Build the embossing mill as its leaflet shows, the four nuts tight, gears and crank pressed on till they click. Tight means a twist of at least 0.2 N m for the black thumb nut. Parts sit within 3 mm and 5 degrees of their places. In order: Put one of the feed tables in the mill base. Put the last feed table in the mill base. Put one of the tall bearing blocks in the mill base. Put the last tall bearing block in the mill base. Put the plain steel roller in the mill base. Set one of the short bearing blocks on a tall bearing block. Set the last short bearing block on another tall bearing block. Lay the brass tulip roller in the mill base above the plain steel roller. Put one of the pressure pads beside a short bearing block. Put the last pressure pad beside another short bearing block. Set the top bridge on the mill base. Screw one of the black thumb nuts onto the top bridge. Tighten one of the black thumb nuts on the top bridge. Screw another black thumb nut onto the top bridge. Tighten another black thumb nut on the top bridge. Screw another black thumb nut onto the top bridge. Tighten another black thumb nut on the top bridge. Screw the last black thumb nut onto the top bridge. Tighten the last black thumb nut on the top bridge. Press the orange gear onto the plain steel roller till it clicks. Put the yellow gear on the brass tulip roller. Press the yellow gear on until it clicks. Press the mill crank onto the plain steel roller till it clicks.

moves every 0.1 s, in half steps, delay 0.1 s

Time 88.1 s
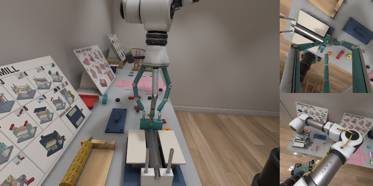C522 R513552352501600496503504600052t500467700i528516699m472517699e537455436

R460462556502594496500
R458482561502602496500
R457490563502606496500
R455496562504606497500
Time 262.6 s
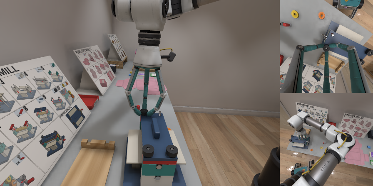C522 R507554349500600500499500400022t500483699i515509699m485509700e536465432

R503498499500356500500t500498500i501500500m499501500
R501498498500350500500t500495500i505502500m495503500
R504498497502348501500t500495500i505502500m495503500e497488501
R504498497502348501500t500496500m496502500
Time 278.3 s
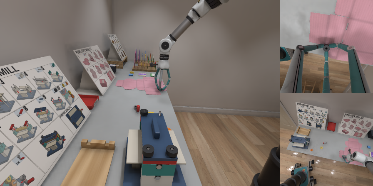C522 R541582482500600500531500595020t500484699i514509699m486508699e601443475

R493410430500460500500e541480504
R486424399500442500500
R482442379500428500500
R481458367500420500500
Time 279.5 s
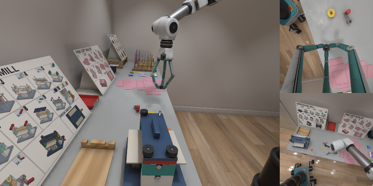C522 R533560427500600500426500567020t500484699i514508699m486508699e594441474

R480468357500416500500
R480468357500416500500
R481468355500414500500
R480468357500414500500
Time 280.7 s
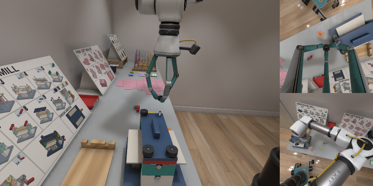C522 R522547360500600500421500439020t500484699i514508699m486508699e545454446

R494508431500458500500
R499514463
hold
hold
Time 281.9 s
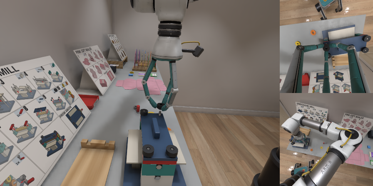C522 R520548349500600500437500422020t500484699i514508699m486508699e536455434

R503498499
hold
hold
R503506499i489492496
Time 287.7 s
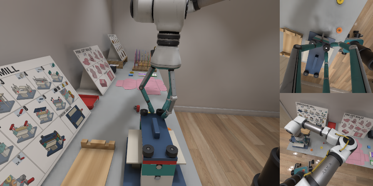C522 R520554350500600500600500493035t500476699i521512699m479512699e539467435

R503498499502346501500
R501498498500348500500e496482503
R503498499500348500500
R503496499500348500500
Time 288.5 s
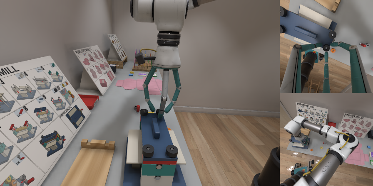C522 R520554350500600500498500600035t500476699i521512699m479512699e537463434

R504496497500348500500
R504496497500348500500
R504498497500346500500
R503498499500346500500
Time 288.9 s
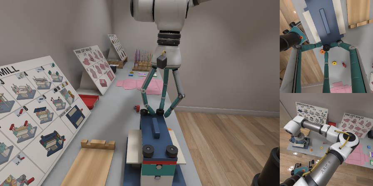C522 R520553349500600500425500566035t500476699i521512699m479512699e537461434

R503498499500346500500e498482504
R503496499500348500500
R503496499500348500500
R501496498500354500500
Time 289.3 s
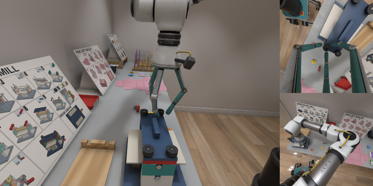C522 R520553350500600500401500489035t500476699i521512699m479512699e536459434

R503498499500392500500
hold
hold
hold
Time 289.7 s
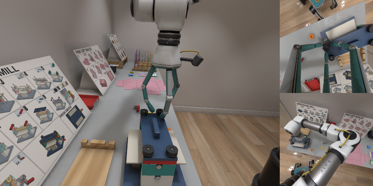C522 R520553350500600500421500438035t500476699i521512699m479512699e536458434

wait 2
Rt500502500i498499500m502499500
Rt500504500i496498500m504498500
hold
Rt500504500i496498500m504498500
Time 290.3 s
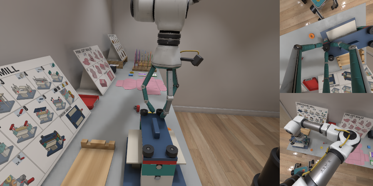C522 R520553350500600500423500437031t500478699i519511699m481511699e536458434

Rt500504500i496498500m504498500
Ri496498500m504498500
Rt500504500i496498500m500499500
Rt500504499i494496498m507496498
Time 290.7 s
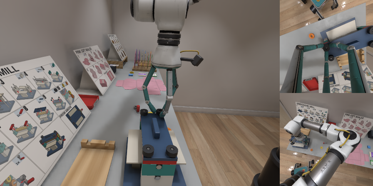C522 R520553350500600500423500437022t500483699i514509700m484509700e536458434

Rt500513496i483490493m518490493
Rt500515494i480488491m522487491
R503498499500506500500m521488491
R503496499500546500500m520489492
R503496499500590500500m520490492
R504496497500626500500
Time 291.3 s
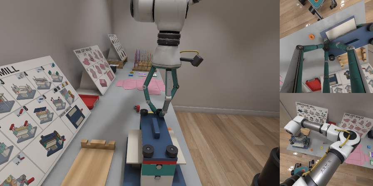C522 R520554350500600500416500446019t500484698i514508699m486508699e536458434

R504498497500642500500
R504498497500650500500e504506505
R502496496500652500500t500515495i478489490m520488491
R501496498500654500500t500517494i475487489m523486490
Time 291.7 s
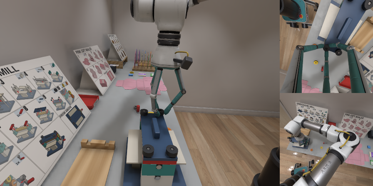C522 R520554350500600500402500519019t500484698i514508699m486509699e537460434

R501496498500654500500t500519493i472485487m526485488
R503496499500654500500t500516494i477488490m522488490
R503496499500654500500t500518494i474486489m525487489
R503496499500654500500t500520492i471484486m528485487e506506506
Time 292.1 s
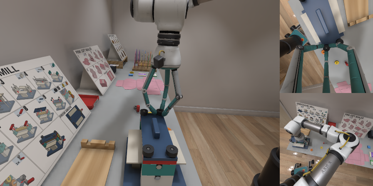C522 R520554350500600500448500585019t500484698i514508699m486508699e537461434

R501496498500654500500
R503496499500654500500t500518493i474486488m525487489
R503496499500654500500t500516495i476488490m522488491
R503496499500654500500t500518494i474486488m525487489
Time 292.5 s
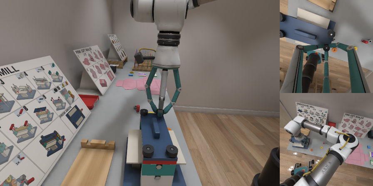C522 R520554349500600500528500596019t500485698i514508699m486508699e538463435

R503496499500652500500t500520493i471484486m528485487
R503496499500652500500e506506506
R503496499500654500500
R503496499500654500500i471485486
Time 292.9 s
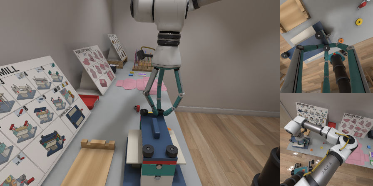C522 R520554349500600500590500545018t500485698i514508699m486508699e538465435

R503496499500654500500
R503496499500654500500
R503496499500654500500e505510503
R503496499500654500500t500517494i474487489m524487490
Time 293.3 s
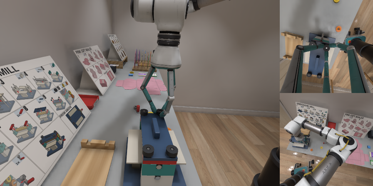C522 R520554349500600500593500463018t500485698i514508699m486508699e539467435

R503496499500652500500t500519493i472485487m526486488
R503496499500652500500t500520493i470485486m528485487
R504496497500646500500t500516495i474487489m524488490
R504496497500608500500t500513496i479489491m519490492e504504505
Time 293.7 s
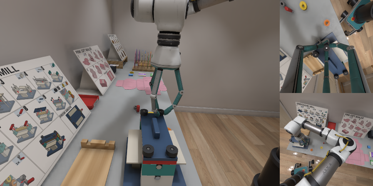C522 R520554350500600500536500407018t500485698i514508699m486508699e540469435

R504496497500564500500
hold
Rm519491492
Ri479490491
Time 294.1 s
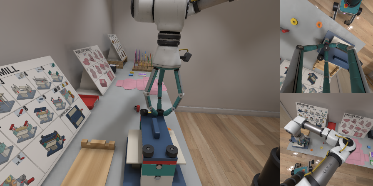C522 R520554350500600500500500400019t500484698i514508699m486508699e540470435

hold
Rt500510497i484492494m515493495
R504496497500498500500t500503499i494497498m505498498
R504496497500490500500t500499500i501500500m499500500
R503498499500452500500t500499500i501501500m499501500
R503498499500408500500t500499500i501501500m499501500
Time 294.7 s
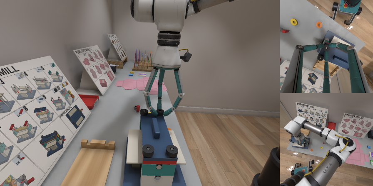C522 R520554350500600500501500400021t500483699i515508699m485509699e540470435

R503498499500374500500t500498500i502501500m499502500
R503498499500356500500t500495500i505502500m496503500
R503498499500350500500t500495500i504502500e498484504
R503498499500348500500i503502500m496502500
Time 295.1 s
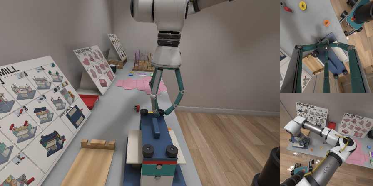C522 R520554349500600500554500416028t500480699i518510699m483510699e540469435

R503496499499348502500t500499501
R503498499499348502500t500499501i501501500m499500500
R503496499499346502500
R503498499502346501500e496484503
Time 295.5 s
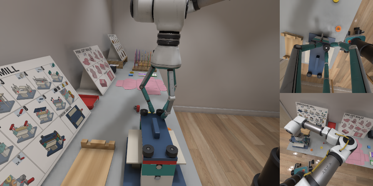C522 R520554349500600500598500483035t500476700i521512699m479512699e539467435

R503498499502346501500
R501498498500348500500
R503498499500348500500
R503496499500348500500
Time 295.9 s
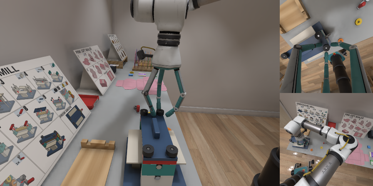C522 R520554350500600500579500561036t500476700i521512699m479512699e538465435

R503498499500346500500e498484504
R504498497500346500500
R503498499500346500500
R503498499500348500500
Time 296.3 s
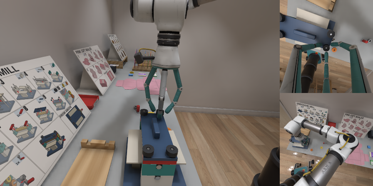C522 R520554350500600500508500600036t500476700i521512699m479512699e537463434

R503496499500348500500
R503496499500348500500
R504496497500346500500e500488504
R504498497500346500500
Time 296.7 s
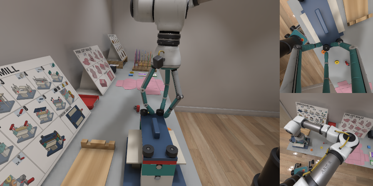C522 R520554350500600500432500573036t500476700i521512699m479512699e537461434

R503498499500346500500
R501498498500348500500e498482504
R503498499500348500500
R501498498500354500500
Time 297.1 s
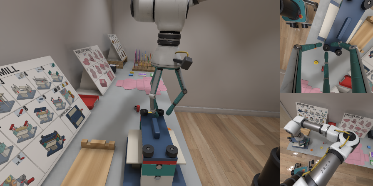C522 R520554350500600500400500499036t500476700i521512699m479512699e536459434

R503498499500392500500
hold
hold
hold
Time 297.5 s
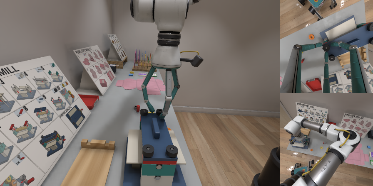C522 R520554350500600500420500440036t500476700i521512699m479512699e536458434

hold
hold
Rt500503500i498499500m502499500
Rt500505500i496498500m504498500
Rt500506500i496498500m504498500
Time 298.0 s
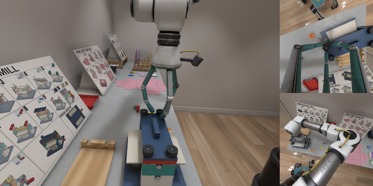C522 R520554350500600500423500437035t500476700i521512699m479512699e536458434

Rt500505500i496498500m504498500
Rt500505500i496498500m504498500
Rt500501500i496498500m504498500
Ri496498500m504498500
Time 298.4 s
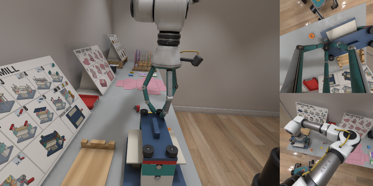C522 R520554350500600500423500437023t500482700i516509699m484509699e536458434

Rt500507498i494497498m505496498
Rt500516494i484491493m516491493
Rt500524491i474485488m526485488
R504498497500506500500t500525490i472483486m528484487
R502496496500546500500i472483486
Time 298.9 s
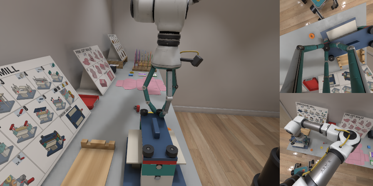C522 R520554350500600500423500437018t500485699i514508699m487508699e536458434

R502496496500590500500t500523491
R502496496500626500500
R502496496500644500500
R502496496500650500500e504504505
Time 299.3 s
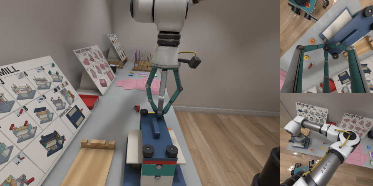C522 R520554350500600500403500478018t500485699i514508699m486507699e536459434

R501496498500654500500
R501496498500654500500
R501496498500654500500
R501496498500654500500t500523492m528486487
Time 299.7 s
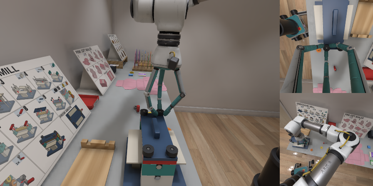C522 R520554350501600500418501557018t500485699i514508699m486507699e536460434

R501496498502654501500
R501496498502654501500
R501496498502654501500e505506507
R502496501500654500500
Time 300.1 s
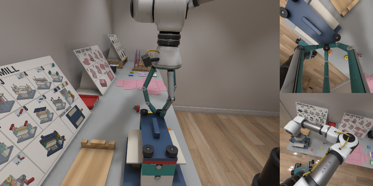C522 R520554349500600500487500599018t500485699i514508699m487508699e537462434

R502496501500654500500
R502496501500652500500
R502496501500652500500
R502496501502654501500
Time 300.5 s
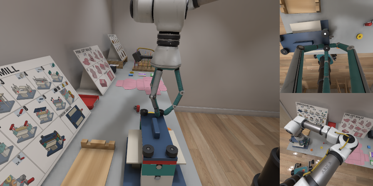C522 R520554349501600500564500577018t500485699i514508699m487508699e538464435

R504496502502654501500e506508506
R504496500500654500500
R504496500500654500500t500522492i472481486m529486487
R504496500500654500500
